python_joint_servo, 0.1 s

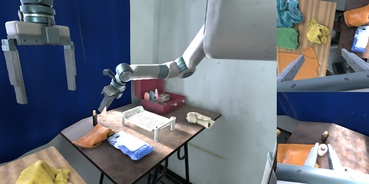R joints 35 35 -60 102 18 -72 59, 662 -198 125, 57 0 -82, 0 -100 0, 28. L joints 77 46 -80 126 -97 96 -101, 483 200 343, 0 0 -100, 0 -100 0, 128. Torso joints 905. Base. Camera 70 454 461, 47 -84 -27, -87 -49 1
right.servo_j([0.618, 0.606, -1.045, 1.789, 0.309, -1.265, 1.035])
right.gripper.move(0.028)
left.servo_j([1.338, 0.797, -1.389, 2.206, -1.695, 1.677, -1.755])
left.gripper.move(0.128)
torso.move(0.905)
base.move(0.000, 0.000, 0.000)

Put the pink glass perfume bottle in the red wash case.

right.servo_j([0.656, 0.662, -1.022, 1.896, 0.372, -1.352, 1.044])
right.gripper.move(0.024)
left.servo_j([1.339, 0.797, -1.388, 2.206, -1.693, 1.679, -1.753])
torso.move(0.904)
